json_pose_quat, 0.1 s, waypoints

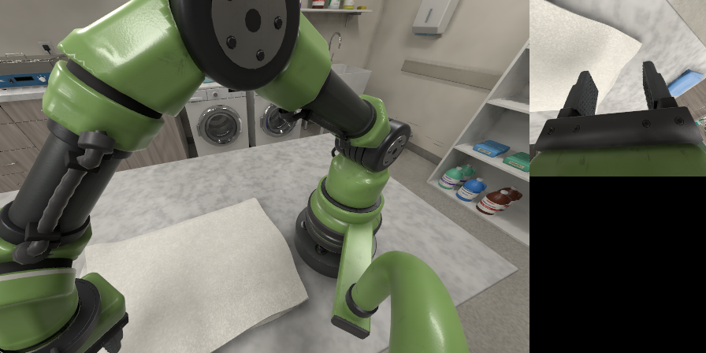R 236 370 125, 19 28 -94, 1 96 29, 60. Camera 36 303 417, 33 -70 -63, -91 -42 0
{"arm": {"position": [0.236, 0.370, 0.125], "rotation": [0.093, 0.018, 0.985, 0.146], "gripper": 0.060}}

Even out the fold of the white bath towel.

{"done": true}
